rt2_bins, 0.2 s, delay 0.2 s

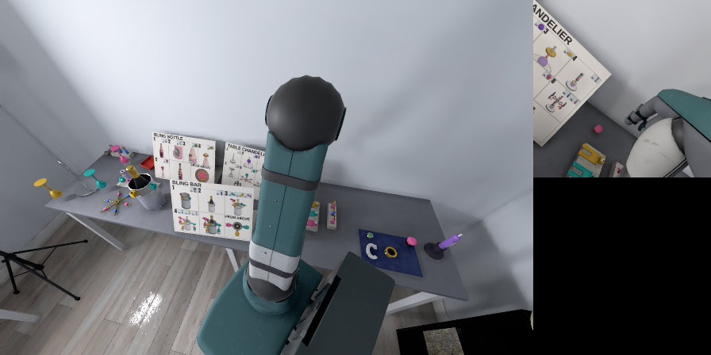R 205 -388 346, 0 0 -100, 32 -95 0, 71, tips 15 -12 123, 15 105 124, 6 43 74. Base. Head -52 49. Camera -11 112 993, 41 -52 -75, -78 -62 0

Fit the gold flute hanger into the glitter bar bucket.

0 128 128 128 128 128 128 65 128 128 128 128 128 128 128 128 128 151 127 115 128 128
